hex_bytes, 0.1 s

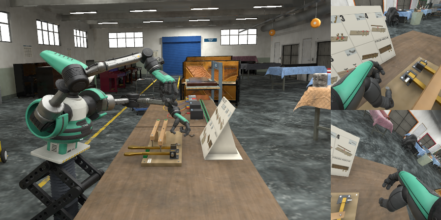R 8 196 1335, -1 100 0, 85 1 -53, 31, tips 15 24 125, 24 69 125, 7 70 125, -10 40 66, -22 39 60. L 68 446 1621, -26 83 -49, -91 -4 41, 31, tips 16 -16 108, 15 -80 115, 6 -44 74, -10 -40 66, -22 -39 60. Base. Camera 1376, 0 18 98, 100 2 0

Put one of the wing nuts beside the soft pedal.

800800800800800800AD98008008008008008008008008008008008008008008007E1817843800800800B157FD8158067FF8017E08008008008017F881480580080D800800800
